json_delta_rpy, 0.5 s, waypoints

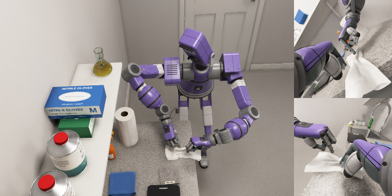R 530 -168 42, 24 45 -86, 97 -14 19, 0, tips 21 44 80, 17 48 125, 6 44 74, -10 41 67. L 578 -114 49, 22 -56 -80, 4 82 -57, 0, tips 21 -44 80, 17 -48 124, 6 -43 75, -10 -40 66. Camera 1507 -228 1342, -73 -7 -68, -3 100 -7

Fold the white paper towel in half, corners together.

{"right": {"position": {"x": -0.5, "y": 6.5, "z": -22.0}, "rotation": {"roll": -2.8, "pitch": 0.6, "yaw": 0.3}, "thumb": {"thumb_x": -0.1, "thumb_y": -0.1, "thumb_z": -0.1}, "index": {"index_x": -0.2, "index_y": -0.4, "index_z": 0.4}, "middle": {"middle_x": -0.1, "middle_y": -0.3, "middle_z": -0.1}, "ring": {"ring_x": 0.0, "ring_y": -0.2, "ring_z": 0.4}}, "left": {"position": {"x": 1.7, "y": -32.9, "z": -28.2}, "rotation": {"roll": 0.8, "pitch": 1.4, "yaw": -0.5}, "grip": 0.01, "thumb": {"thumb_x": 0.0, "thumb_y": 0.1, "thumb_z": -0.3}, "index": {"index_x": -0.1, "index_y": -0.1, "index_z": 0.0}, "middle": {"middle_x": 0.0, "middle_y": 0.0, "middle_z": -0.1}, "ring": {"ring_x": 0.0, "ring_y": 0.0, "ring_z": -0.1}}}
